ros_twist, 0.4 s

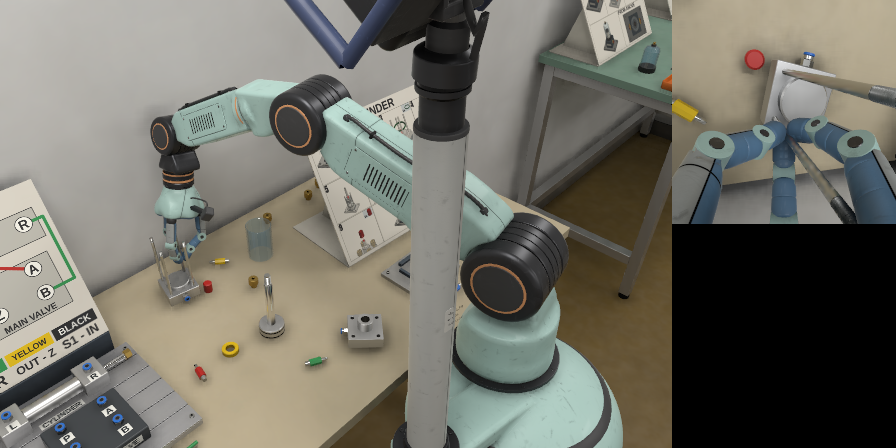R 589 263 73, -18 21 -96, 34 93 14, 1, tips 0 -7 146, 10 6 146, -6 3 146. Base. Camera -405 609 916, 64 -47 -61, -60 -80 0

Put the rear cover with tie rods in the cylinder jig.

twist: {linear: {x: -0.001, y: 0.002, z: 0.013}, angular: {x: 0.00, y: 0.00, z: 0.00}}
gripper: {position: 0.002}
thumb: {thumb_x: 0.000, thumb_y: 0.011, thumb_z: -0.004}
index: {index_x: -0.013, index_y: -0.009, index_z: -0.011}
middle: {middle_x: 0.011, middle_y: -0.007, middle_z: -0.010}
cmd_vel: {linear: {x: 0.000, y: 0.000}, angular: {z: 0.000}}
